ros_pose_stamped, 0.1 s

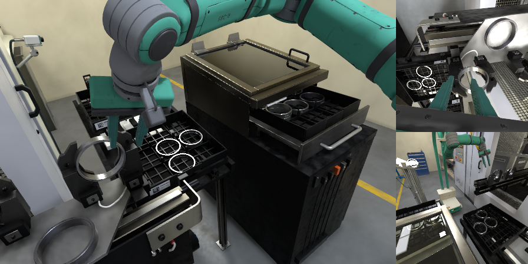R 529 324 1155, 52 12 -85, 18 95 24, 42. Camera 79 409 1429, 73 -43 -54, -55 -83 -9
pose: {position: {x: 0.5287, y: 0.3244, z: 1.1551}, orientation: {x: 0.120, y: 0.954, z: 0.094, w: 0.260}}
gripper: {position: 0.0417}

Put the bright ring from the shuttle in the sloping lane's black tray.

pose: {position: {x: 0.5343, y: 0.3507, z: 1.1428}, orientation: {x: 0.145, y: 0.924, z: 0.123, w: 0.331}}
